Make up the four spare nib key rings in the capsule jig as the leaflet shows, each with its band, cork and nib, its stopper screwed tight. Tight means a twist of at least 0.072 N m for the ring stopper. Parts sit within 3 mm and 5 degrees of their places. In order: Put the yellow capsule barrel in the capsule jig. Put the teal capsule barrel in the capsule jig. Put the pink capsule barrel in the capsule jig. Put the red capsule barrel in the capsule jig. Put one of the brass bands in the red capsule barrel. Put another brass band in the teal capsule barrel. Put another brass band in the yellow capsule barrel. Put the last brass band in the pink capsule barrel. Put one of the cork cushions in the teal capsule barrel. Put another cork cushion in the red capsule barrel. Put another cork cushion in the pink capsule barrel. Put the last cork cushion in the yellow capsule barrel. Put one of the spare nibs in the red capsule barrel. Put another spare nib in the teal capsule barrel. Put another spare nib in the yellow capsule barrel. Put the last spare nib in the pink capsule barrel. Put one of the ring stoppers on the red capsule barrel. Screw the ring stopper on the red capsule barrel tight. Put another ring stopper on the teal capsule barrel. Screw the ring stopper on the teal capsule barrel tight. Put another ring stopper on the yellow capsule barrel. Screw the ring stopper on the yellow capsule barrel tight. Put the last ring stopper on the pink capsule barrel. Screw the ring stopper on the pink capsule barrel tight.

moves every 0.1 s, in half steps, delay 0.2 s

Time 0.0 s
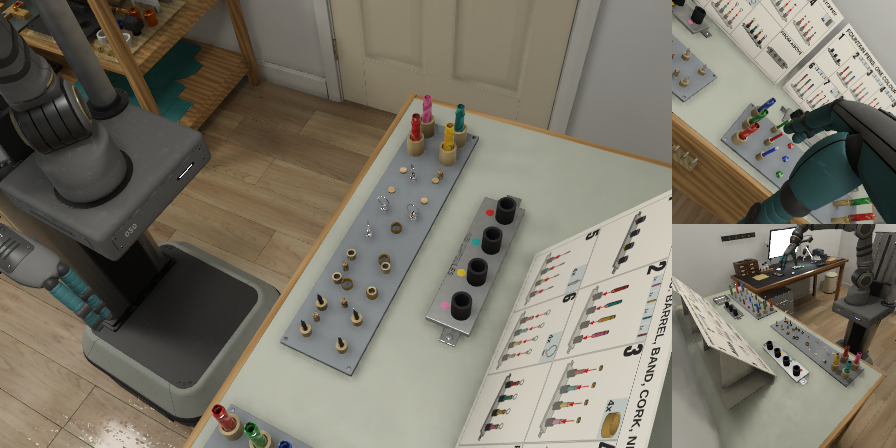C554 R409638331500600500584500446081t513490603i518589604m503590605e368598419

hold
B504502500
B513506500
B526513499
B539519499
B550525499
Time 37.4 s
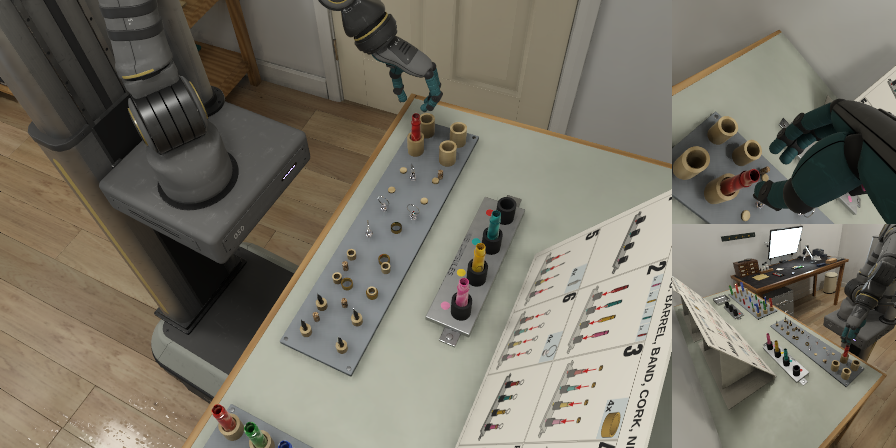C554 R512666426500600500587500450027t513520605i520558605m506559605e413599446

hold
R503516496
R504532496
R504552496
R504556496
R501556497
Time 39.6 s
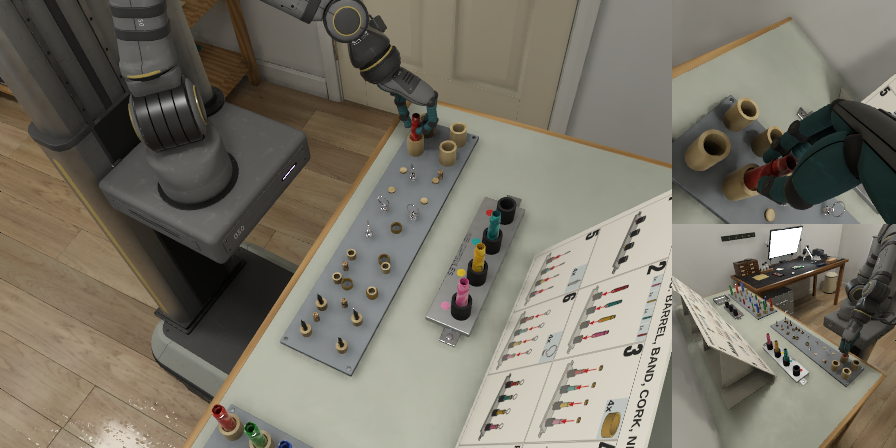C554 R513680425500600500587500450010t512524604i521546605m506547605e419598445

R501450497t502513497m500495498
R503442496t501511497i499494498
R505444493m500494497
R521448474
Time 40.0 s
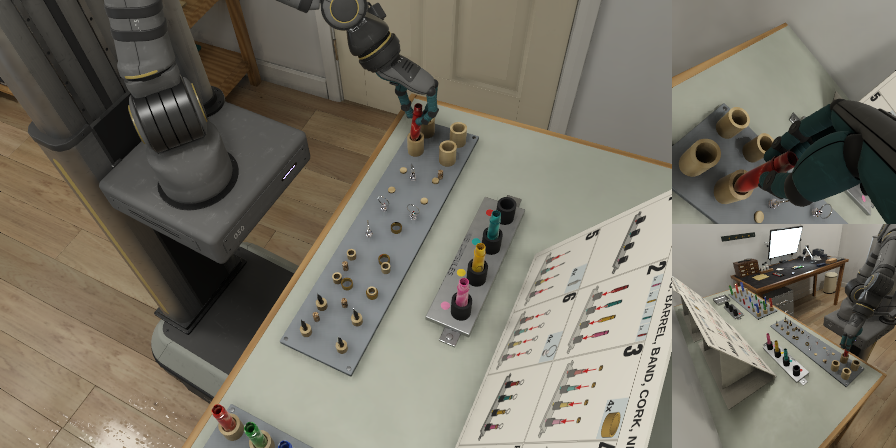C554 R513673426500600500587500450007t513528604i520548606m505547606e416598445

R537456453t500510497
R557468427501500502500
R570474411
R578482396e565510322
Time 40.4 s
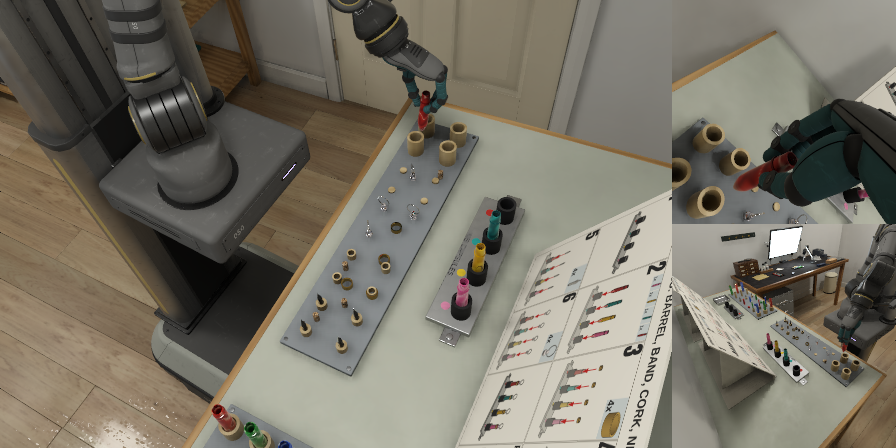C554 R517664421500600500587500450007t513528604i521547606m505546606e417598442

R580490388500500496500t500512496i498493497e567530339
R581506390t500513496m499493497
R578514396t500515495i497492497m499493496
R570522407
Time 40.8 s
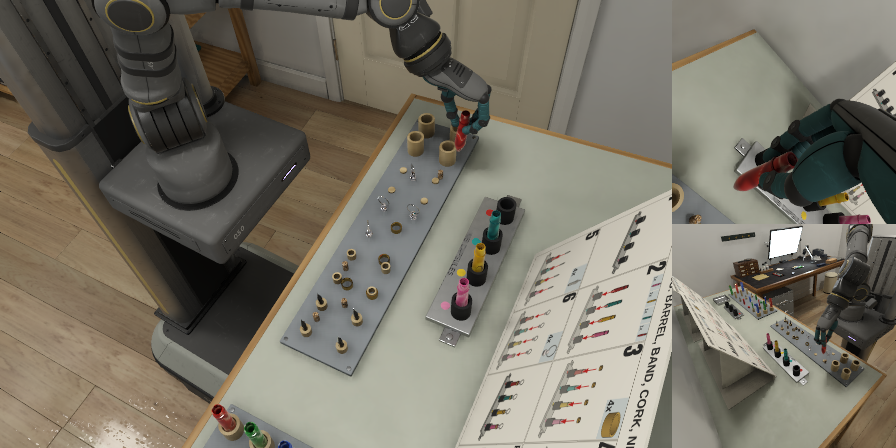C554 R530662403499600501587501450006t513528604i521547606m505546606e428599415

R556528420t501514495i498492497
R539532449
R522528473
R510518493
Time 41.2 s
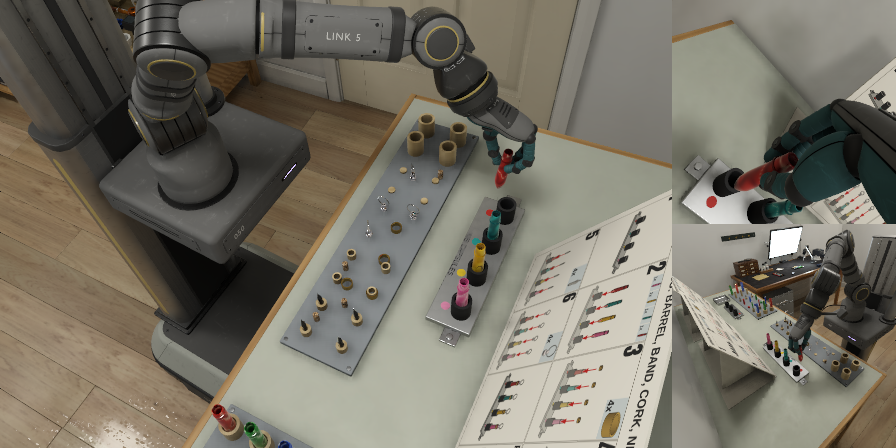C554 R542666388500600501587501450006t512528604i520547606m505546605e439607400

R503508496t501509497i498494498m500495498
hold
hold
hold
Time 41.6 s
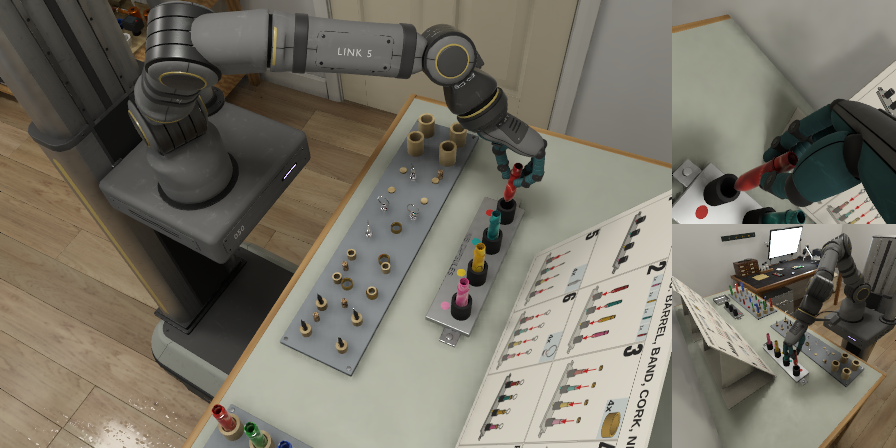C554 R544669385500600500587500450006t512528604i521547606m505546605e442610398

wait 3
R500498500
hold
hold
R504510500
R507520501
R505532502
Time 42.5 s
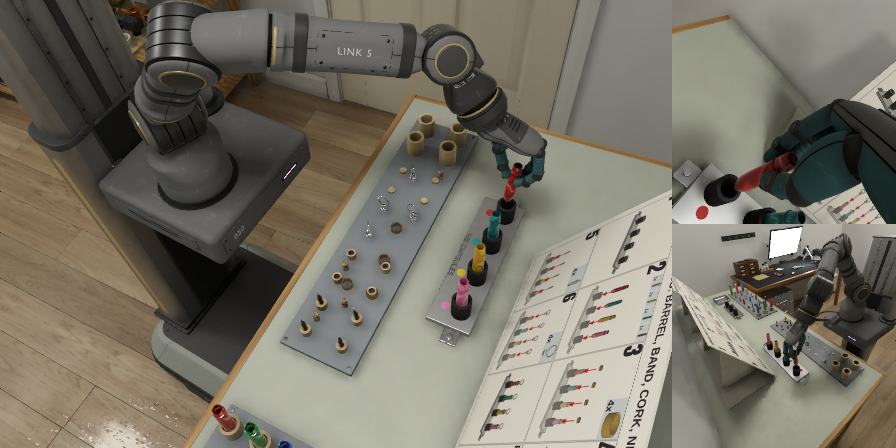C554 R544669386500600500587500450006t512528604i520547606m505546605e442610398

R499536503
R495538503
R493536504
R496530500
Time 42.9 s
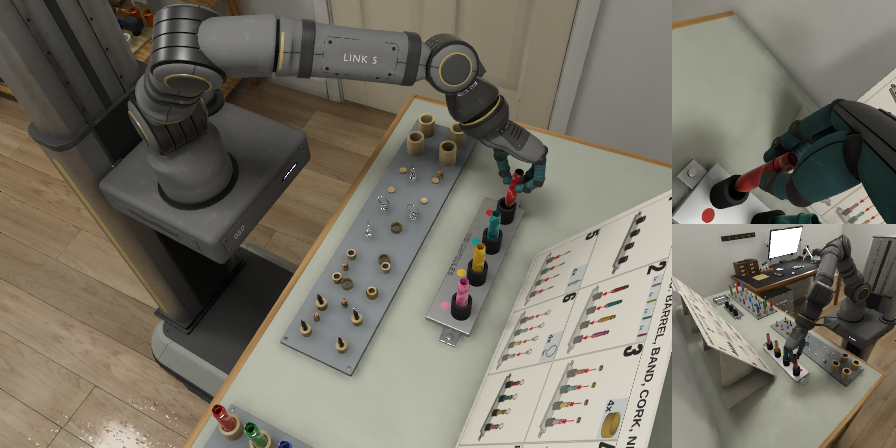C554 R544673386500600500587500450006t512528604i520547606m505546605e443611398

R496524500
R497514499
hold
R500504500t500512496i498493497
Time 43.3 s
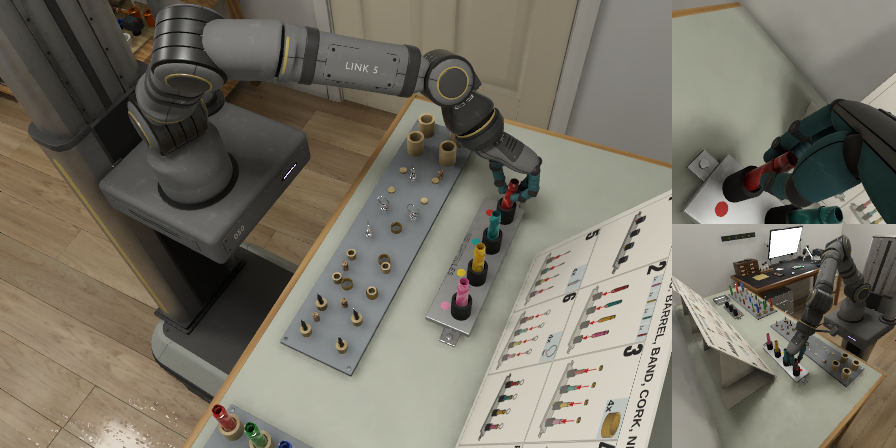C554 R544679386500600500587500450006t512528604i520547606m505546605e444611398

Rt501514496i498493497m500494497
Rt501515495i498492497
Rt501512497i499494498m500495498
R500500500t500504499i500498499m500498499
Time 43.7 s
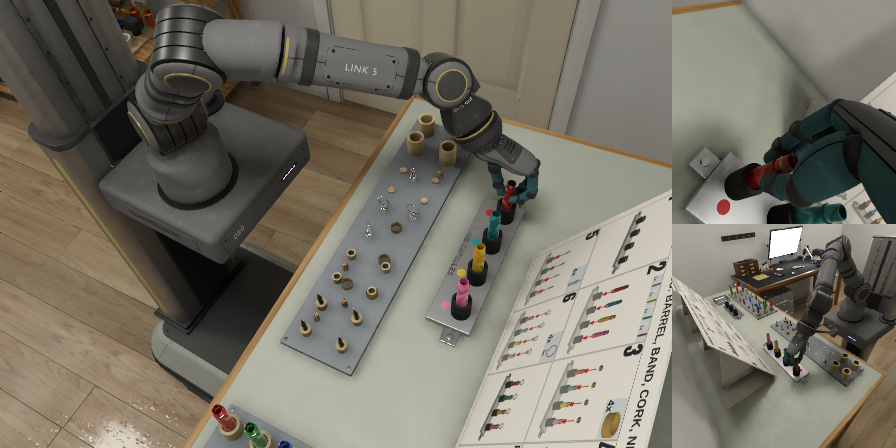C554 R543680386500600500587500450006t512527604i520546605m505546605e444611398

Rt500499500i500501500m500501500
R500498500t500499500i500502500m500502500
Rt500498500i500502500m500503500
Rt500498500i500503500m500503500
R500494500t501495500i500507500m500508500
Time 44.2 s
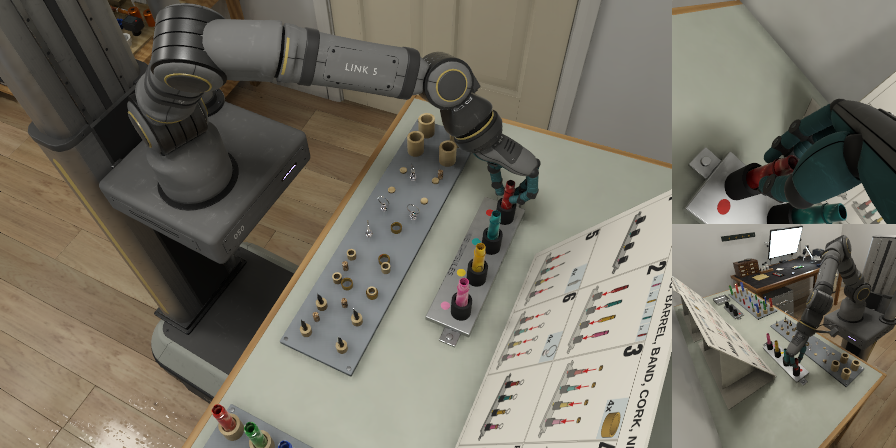C554 R543679387500600500587500450010t511525605i520548605m504547605e444611398

R499482498t501493500i500510500m500510500
R499464498t501495500e493498495
R499448498t501499500m501505500
R499438498
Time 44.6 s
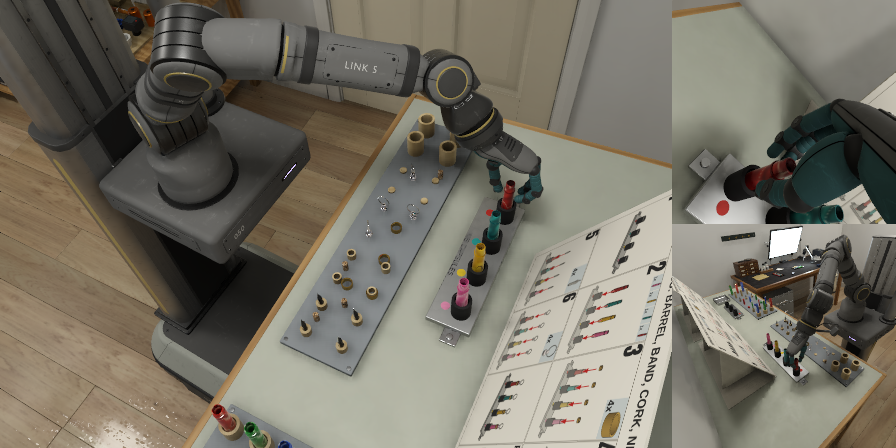C554 R543678387500600500587500450023t512520605i520555605m504556605e443611398

R499440498t500501500
R498452501
R500472500
R499488498
